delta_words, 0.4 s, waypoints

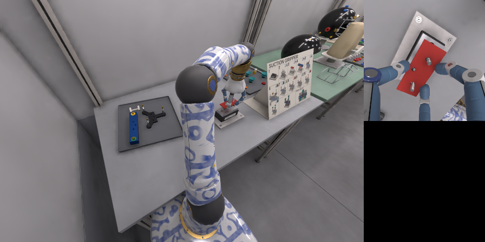R 252 446 542, 9 100 3, 51 -1 -86, 44, tips 0 -35 147, 24 15 145, -24 14 145. Base. Head -30 47. Camera 554, 0 73 68, 100 0 0

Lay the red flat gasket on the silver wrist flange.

R down 12 tipaway 0 close 15t500510497i501494499m502493498 B500500500
